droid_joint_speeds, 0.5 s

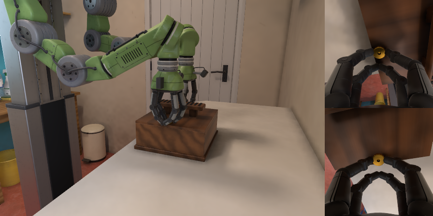R joints -9 10 33 75 107 162 126, 533 -123 118, 0 0 -100, 99 -15 0, 18, tips 19 -17 146, 18 17 146, -18 5 145, -18 -5 145. L joints -11 -10 77 38 132 131 -141, 520 114 116, 0 0 -100, -25 -97 0, 18, tips 18 18 146, 18 -17 146, -18 -5 145, -18 5 145. Torso joints 840. Base. Camera 763 -740 333, -36 90 -26, 93 37 0

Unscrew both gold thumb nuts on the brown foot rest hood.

[0.00, -0.01, 0.16, -0.22, 0.20, -0.23, -1.07, 0.97, 0.000, 0.000, 0.000, 0.000, 0.000, 0.000, 0.000, 0.000, 0.000, 0.000, 0.000, 0.000, -0.05, 0.09, -0.22, 0.21, -0.10, 0.15, 1.22, 0.97, 0.000, 0.000, 0.000, 0.000, 0.000, 0.000, 0.000, 0.000, 0.000, 0.000, 0.000, 0.000, 0.000, 0.000, 0.000, 0.000]
